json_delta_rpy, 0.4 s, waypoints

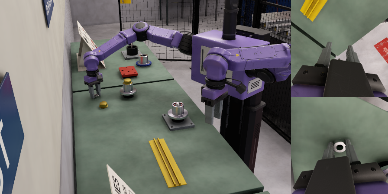R 511 -538 16, -1 0 -100, -100 -10 1, 32. L 469 289 212, 0 0 -100, -98 -18 0, 42. Base. Camera 1215 911 766, -53 -73 -44, -80 60 -4

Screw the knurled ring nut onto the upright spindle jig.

{"right": {"position": {"x": 1.1, "y": -0.4, "z": 2.8}, "grip": 0.23}, "left": {"position": {"x": -0.1, "y": 0.0, "z": -0.1}}}
